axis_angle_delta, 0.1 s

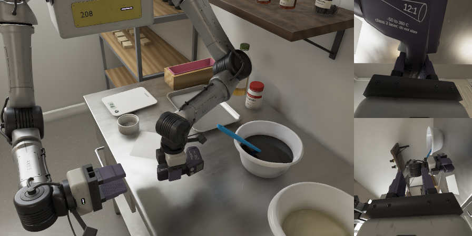R 523 -139 273, 0 100 -3, 0 -3 -100, 38. L 411 52 101, 0 -1 -100, 99 -16 0, 33. Base. Camera 992 -240 790, -71 37 -60, 46 89 1

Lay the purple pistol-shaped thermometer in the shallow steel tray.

right position: 0.0 0.0 0.0; rotation: -0.96 0.00 0.29 0.1; gripper: 3.8
left position: 0.0 0.0 0.1; rotation: 0.79 -0.16 0.59 0.1; gripper: 0.0
base: -0.7 0.0 0.0
